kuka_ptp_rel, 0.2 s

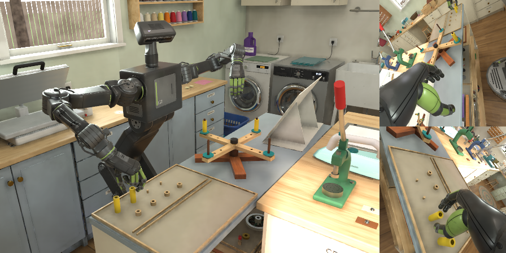R joints 56 102 -66 90 128 -56 -58, 364 -535 69, 1 0 -100, 82 57 0, 35, tips 15 22 124, 24 72 125, 7 72 125, -10 40 66, -21 39 59. L joints 102 90 -76 125 121 -78 -24, 316 289 206, -1 0 -100, -46 89 0, 72, tips 15 -3 124, 21 -90 125, 4 -90 126, -12 -91 121, -28 -93 108. Torso joints 401. Base. Camera 1088 -1209 663, -54 76 -36, 82 57 -2

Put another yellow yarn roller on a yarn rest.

R: PTP_REL {A1 -0.37, A2 -0.42, A3 -0.96, A4 -0.21, A5 0.34, A6 1.17, A7 -0.79}
R: GRIP(34.4)
L: GRIP(71.9)
